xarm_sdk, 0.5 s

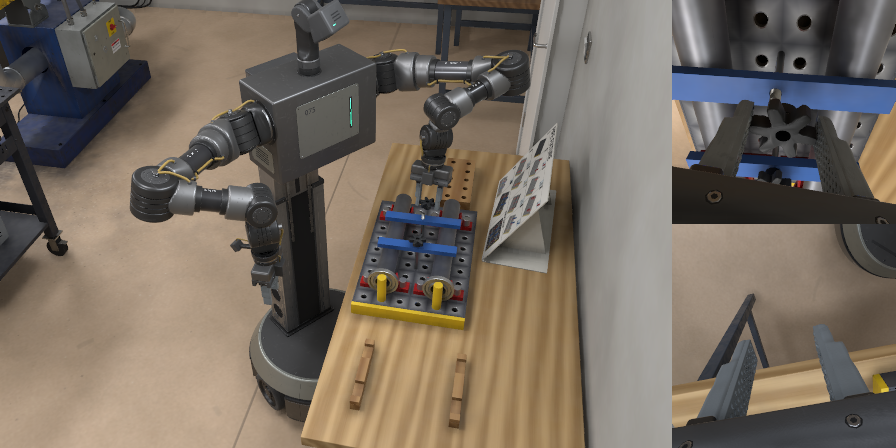R 377 -385 1016, 0 0 -100, -63 77 0, 46. L 375 167 1031, 10 -18 -98, 87 49 0, 47. Base. Camera 1458 -952 2238, -62 45 -64, 61 79 -3
right.set_servo_cartesian([376.7, -384.7, 1016.3, -179.9, 0.2, -140.6])
right.set_gripper_position(352)
left.set_servo_cartesian([375.4, 166.9, 1031.1, 179.9, 11.9, 119.2])
left.set_gripper_position(362)
base.move(0.0, 0.0, 0.0)

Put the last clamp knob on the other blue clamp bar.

right.set_servo_cartesian([376.7, -383.5, 1016.7, -179.9, 0.2, -140.6])
left.set_servo_cartesian([370.8, 157.5, 1023.4, 180.0, 12.4, 117.9])
left.set_gripper_position(288)
